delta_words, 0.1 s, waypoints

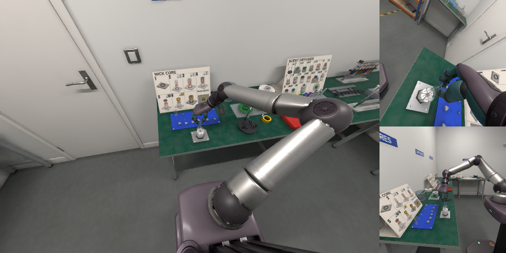R 59 576 490, 2 100 1, -100 2 -2, 8, tips 14 35 125, 24 57 126, 6 60 126, -10 41 61, -21 40 55. Base. Head -9 52. Camera 1517, 0 78 62, 100 0 0

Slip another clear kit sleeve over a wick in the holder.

R right 4 down 4 near 13 ccw 10 close 8t501507498i500497499m500496498r501499501l501500500 B500499501
